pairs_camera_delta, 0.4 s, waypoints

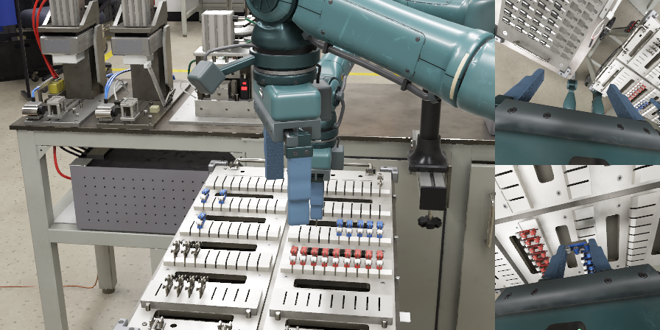R 124 74 1337, 2 93 37, 14 -37 92, 39. L 40 25 794, 3 93 37, -16 -36 92, 110. Base. Camera 1432, -2 -93 -37

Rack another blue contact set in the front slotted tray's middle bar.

R: position x=+17 y=+17 z=+11 rotation rx=+0.0 ry=+1.1 rz=+0.1 grip=-10 | L: position x=+0 y=+0 z=+0 | base forward=+0 left=+0 turn_left=+0.0
